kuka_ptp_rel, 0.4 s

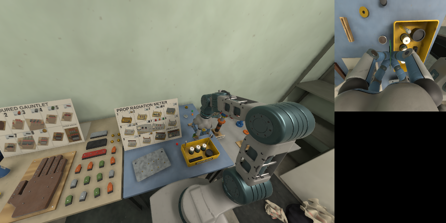R joints 87 -84 6 117 -2 57 -136, 396 -172 129, 1 2 -100, -70 71 0, 4, tips 0 -11 157, 12 0 157, 0 12 156, -11 0 156. Torso joints 592. Base. Camera 21 142 725, 71 -19 -68, -25 -97 0

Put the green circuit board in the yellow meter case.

PTP_REL {A1 4.56, A2 -8.94, A3 -11.50, A4 14.63, A5 -2.70, A6 -3.15, A7 5.44}
GRIP(0.0)
